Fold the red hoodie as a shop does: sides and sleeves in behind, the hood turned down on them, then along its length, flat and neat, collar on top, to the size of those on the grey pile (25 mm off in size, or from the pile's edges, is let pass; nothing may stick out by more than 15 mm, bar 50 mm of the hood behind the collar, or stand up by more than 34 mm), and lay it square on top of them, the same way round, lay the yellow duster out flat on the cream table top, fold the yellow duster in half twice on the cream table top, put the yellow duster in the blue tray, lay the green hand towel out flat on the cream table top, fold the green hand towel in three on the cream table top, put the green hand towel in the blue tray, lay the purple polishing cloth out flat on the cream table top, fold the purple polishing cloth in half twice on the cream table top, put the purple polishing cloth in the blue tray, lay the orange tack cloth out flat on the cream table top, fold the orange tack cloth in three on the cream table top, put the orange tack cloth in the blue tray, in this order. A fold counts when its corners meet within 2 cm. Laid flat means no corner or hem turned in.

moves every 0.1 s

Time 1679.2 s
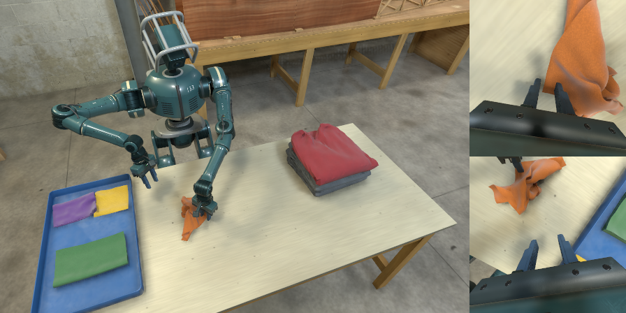C544 R409747457520597483456493411039e328673484 L467785438497600502416497554026e491710506

L498503502
L499504501500500500496
L498504502
L499504501501500500495
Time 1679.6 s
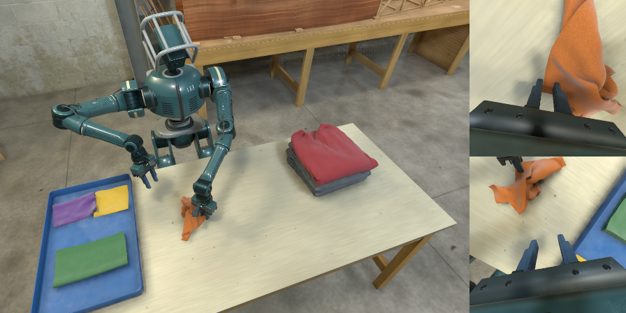C544 R409747457520597483456493411039e329673484 L467785439497600502416496554021e491710507

L499503502
L498503502500500500494
L498504502
L498504502500500500495
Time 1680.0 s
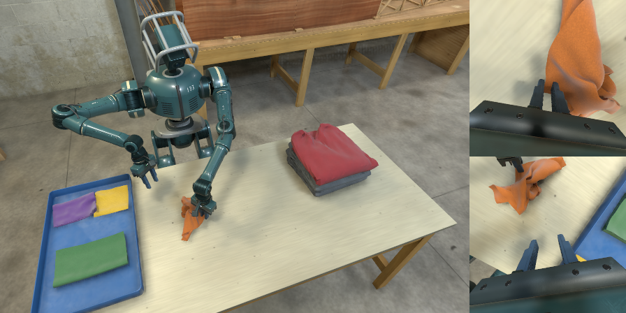C544 R409747457520597483456493411039e329673484 L466785439497600502416496554014e492710507

L498503502
L498504502501500500495
L498504502
L497504503501500501496
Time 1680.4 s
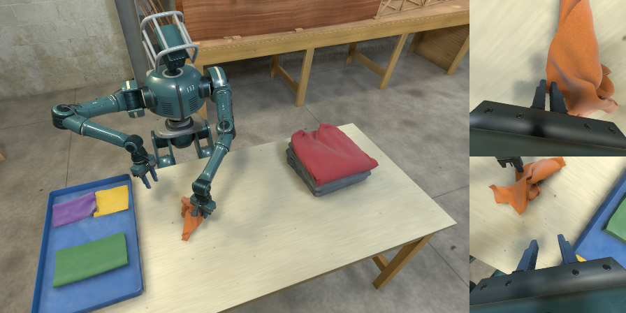C544 R409747457520597483456493411039e329673484 L465785439497600502416496554009e492710506

hold
L499504502
hold
hold
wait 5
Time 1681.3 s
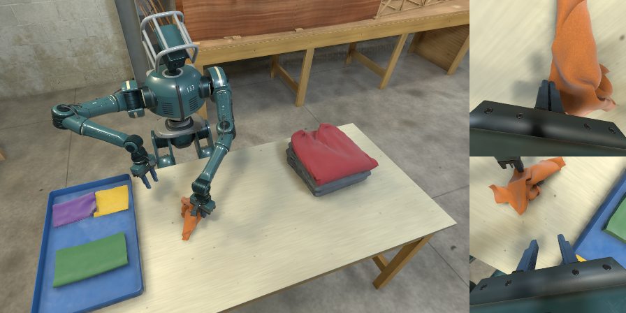C544 R409747457520597483456493411039e329673484 L465785440496600503416495554002e492710507

L500499501
L499494500
L500490500
L500488501
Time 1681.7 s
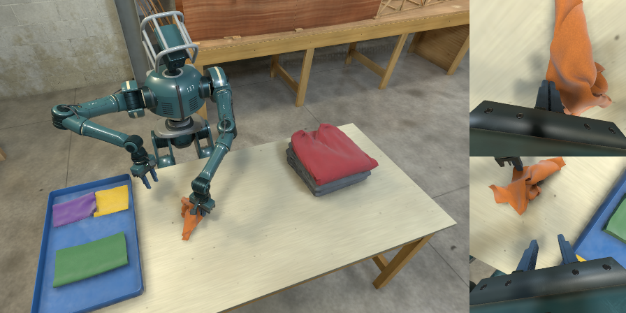C544 R409747457520597483456493411039e329673484 L465782440496600503416495554002e493708506

L500489500
L499490500
L500494500
hold
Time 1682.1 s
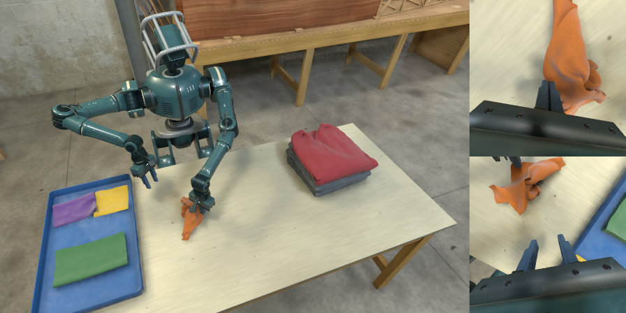C544 R409747457520597483456493411039e328673484 L464778440496600503416495554002e495706506

hold
L500500500
L500498501500501500500
L504490506500504500500
L508481510500507500500
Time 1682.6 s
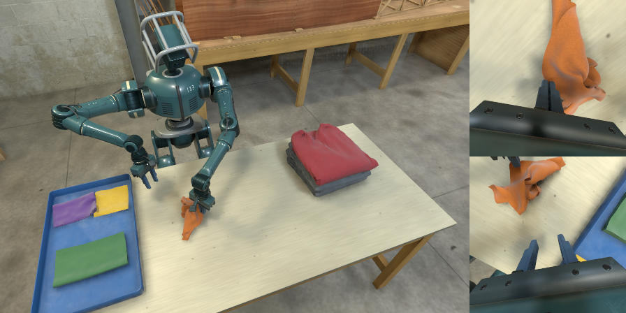C544 R409747457520597483456493411039e328673484 L465776441496600503417495556002e497705507

L510476513499509499500
L510476514499510499500
L516477516498510501500
L522478520496511503500
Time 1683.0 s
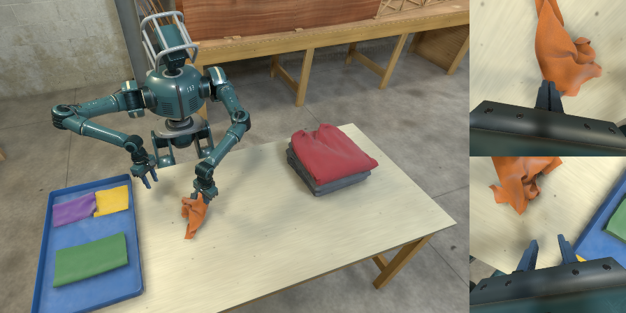C544 R409747457520597483456493411039e328673484 L470766447497600501426497568002e511697510

L525478523495511504500
L524477524496511504500
L524477523496511504500
L524479523496511504500
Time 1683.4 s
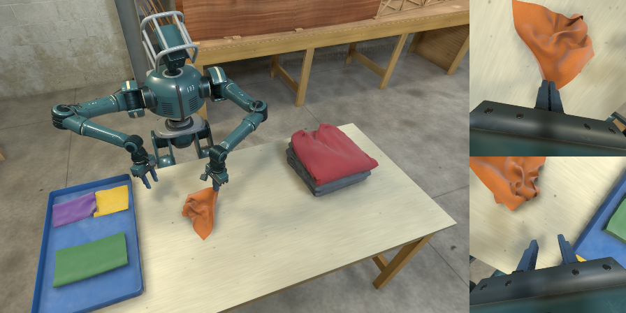C544 R409747457520597483456493411039e328673484 L481756458491599494439499579002e531691521

L522483523496511504500
L520486525497511505500
L519488526499511505500
L520489526499512505500
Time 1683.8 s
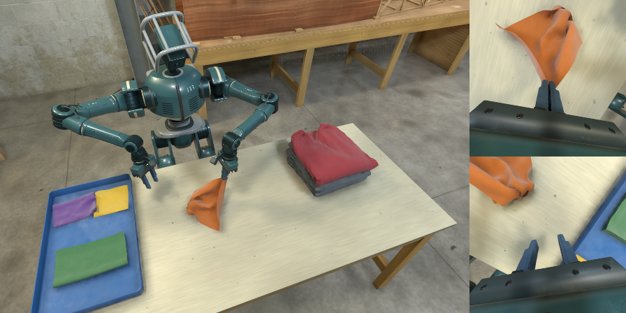C544 R409747457520597483456493411039e328673484 L490749469483598491454500589002e544690535

L520489526498512505500
L518490524498510504500
L511494514499506502500
L503499504
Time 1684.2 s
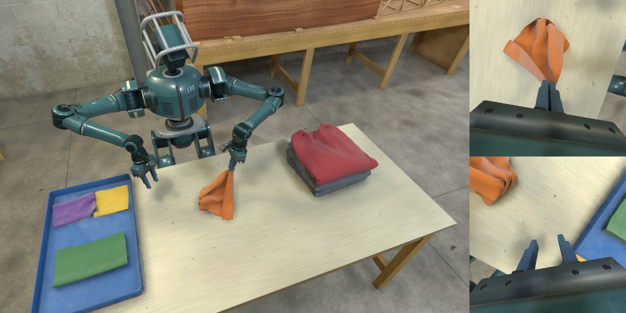C544 R409747457520597483456493411039e328673484 L497745479476597491467501594002e551690547

hold
L500500500501500500500
L500500500
hold
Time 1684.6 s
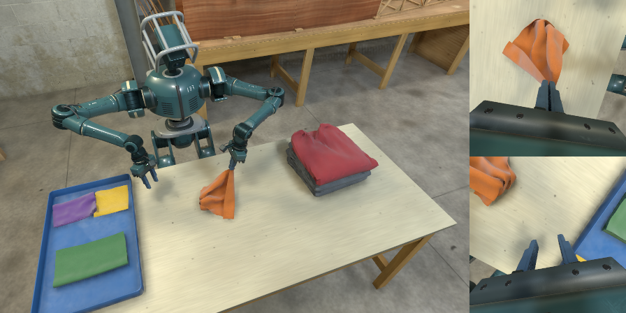C544 R409747457520597483456493411039e328673484 L497745479476597492467500594002e551690547

hold
hold
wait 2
R503497498502495496500 L497488497500500501500
R506493497503489492500 L494476494
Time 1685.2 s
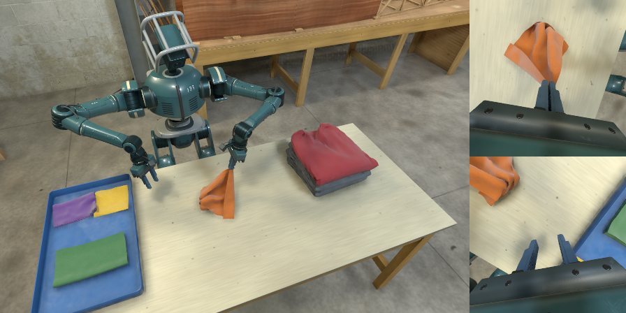C544 R410746456524596486460497408039e328674484 L496741478475596492467499594002e551690546

R508492496504487490500 L494472493499500501500
R508492496504488490500 L495473493499500502500e497487497
R509493497504488490500e495506503 L496472493
R508492497504488490500 L496472493500500502500
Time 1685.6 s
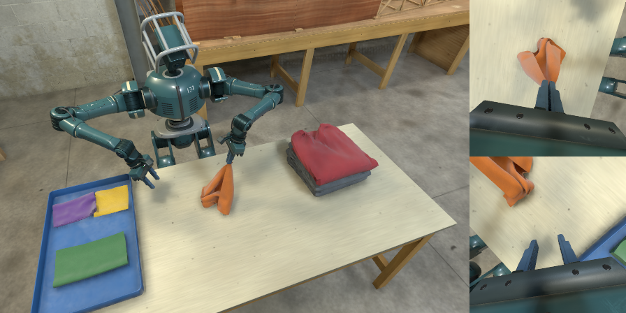C544 R413743455538592497477506403039e325677486 L494730475473596491467500594002e549684544

R508491496504488490500 L496471493
R508492497503488489500 L497472494500500502500
R509493497501489488500 L496472495499500502500
R510493496500491487500 L496473496499500502500
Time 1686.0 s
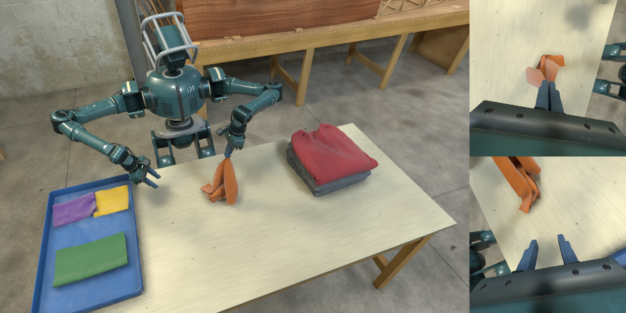C544 R418739453555583510498513401039e324681486 L492716472470595490467500594002e547680541

R510493496499493486500 L496473496499500503500
R510494496499493486500 L496474497499500503500
R511494496499493486500 L497473496499500502500
R511494496499493486500 L498473496499500502500
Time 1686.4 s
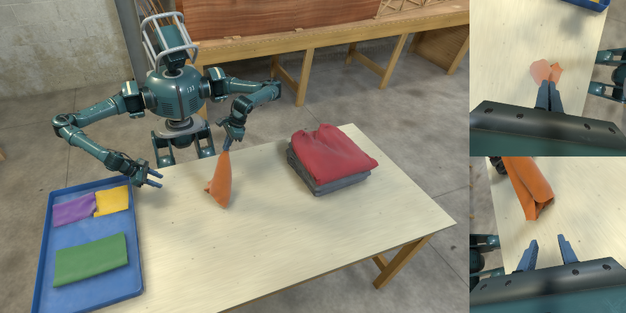C544 R422736452570570516511511401039e323686486 L491704470466593489467500594002e545676540

R510494497499493486500 L497474496499500503500
R510493497499492486500 L497474496499500503500
R510493497499492486500 L496474496499500503500e494487497
R510494498499493486500 L496473497
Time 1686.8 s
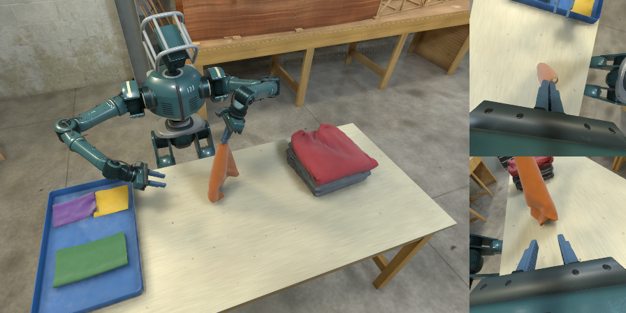C544 R427733450581554524525506403039e324691484 L490692469462592487467500594002e543671538

R510495499500496487500 L498476498500500502500
R510496500502498488500 L499478500499500502500
R510496500502498489500 L500480500499500502500
R509495501502498489500 L500479500
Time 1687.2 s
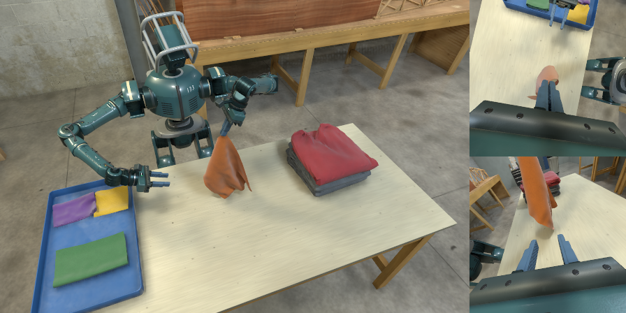C544 R431731450588538529530503405039e326697483 L489682469460590486467499594002e540667537

R509495501502499489500 L500479500500500502500
R509496501502499490500 L499478500499500502500
R509496501502499490500 L500478500
R509495501502499489500e506509497 L501478500499500502500
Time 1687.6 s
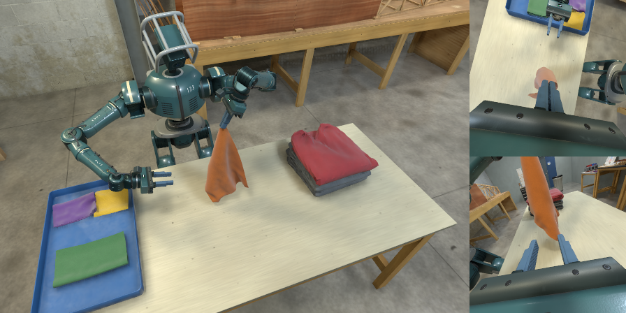C544 R435729451592522531532501405039e328702482 L489673469457589486467500594002e538663536

R509495501502499489500 L501478499
R508496501502499490500 L501480499500500501500
R504498500501499494500 L500488500500500501500
R501499500
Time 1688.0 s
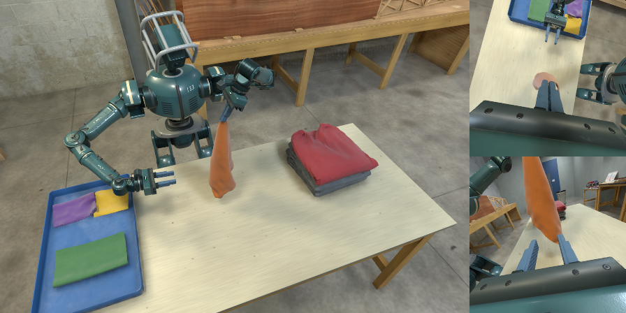C544 R438728451594511533533500406039e331706481 L489666468456588485467499595002e535660535

hold
hold
hold
R500500500
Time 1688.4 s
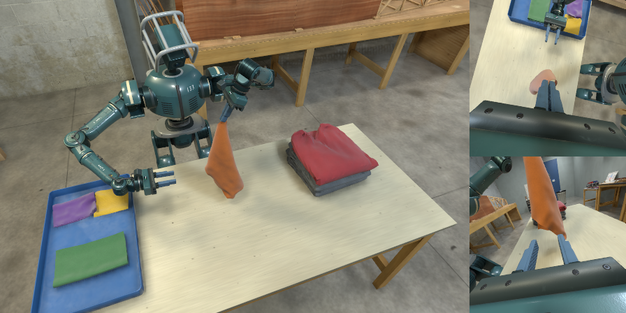C544 R438728451594511533533500406039e331706481 L489666468456588485467500594002e535660535

hold
hold
hold
hold
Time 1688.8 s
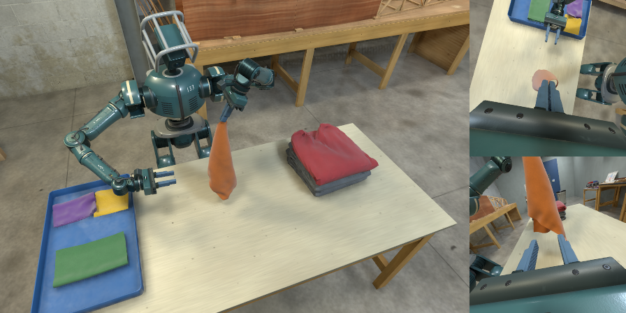C544 R438727451594511533533500406039e331706481 L489666468456588485467500594002e535660535

hold
hold
hold
hold
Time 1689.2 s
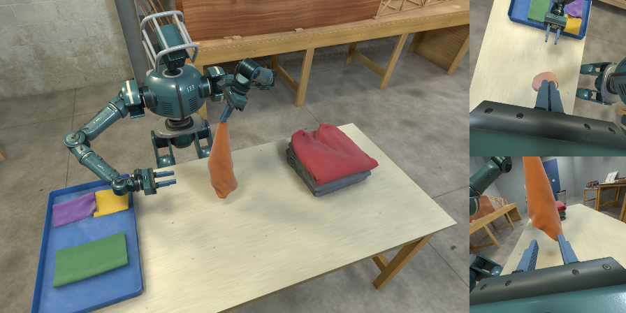C544 R438727451594511533533500406039e331706481 L489666468456588485467500594002e535660535

hold
hold
hold
hold
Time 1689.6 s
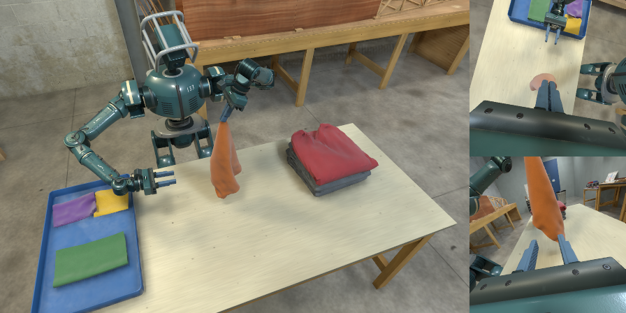C544 R438727451594511533533500406039e331706481 L490666468456588485467500594002e535660535

hold
hold
hold
hold
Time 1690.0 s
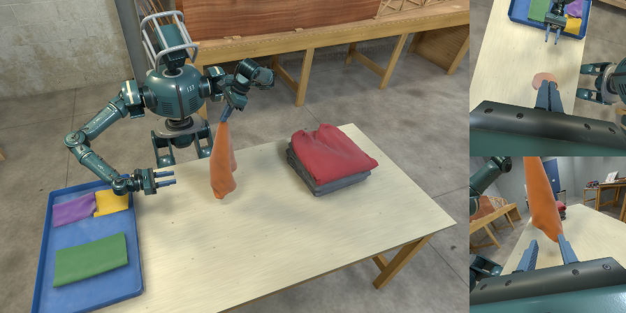C544 R438727451594511533533500406039e331706481 L489666468456588485467500594002e535660535

hold
hold
hold
hold
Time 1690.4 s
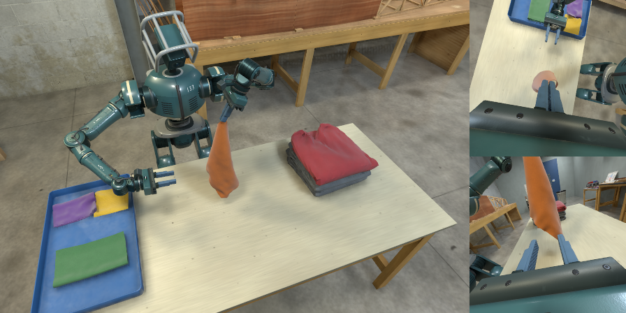C544 R438727451594511533533500406039e331706481 L489666468456588485467500594002e535660535

hold
hold
hold
hold
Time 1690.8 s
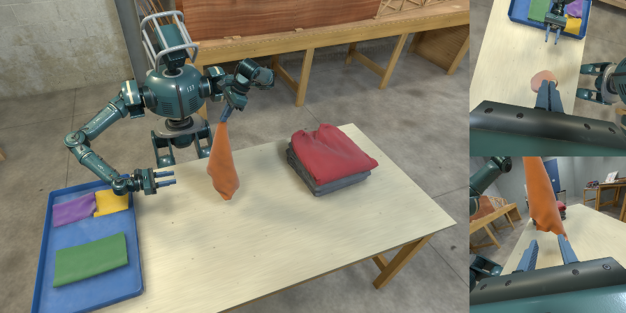C544 R438727451594511533533500406039e331706481 L489666468456588485467500594002e535660535

hold
hold
hold
hold
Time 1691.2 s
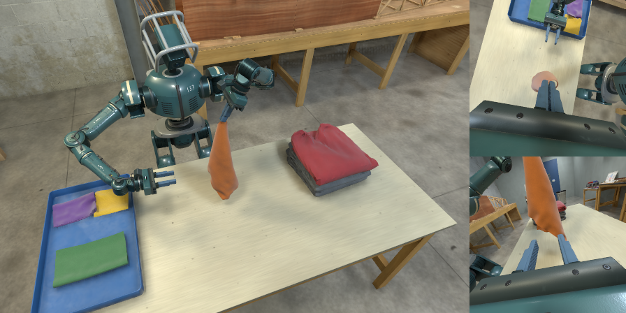C544 R438727451594511533533500406039e331706481 L489666468456588485467500594002e535660535

hold
hold
hold
hold
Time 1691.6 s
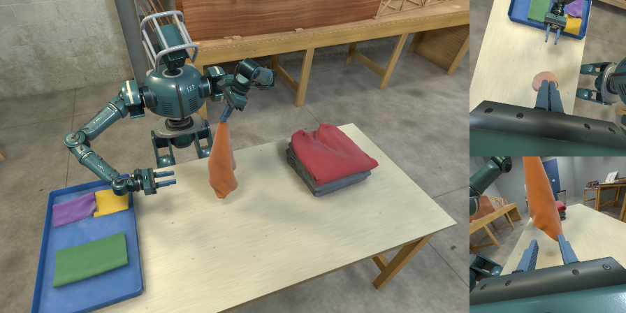C544 R438727451594511533533500406039e331706481 L489666468456588485467500594002e535660535

hold
hold
hold
hold
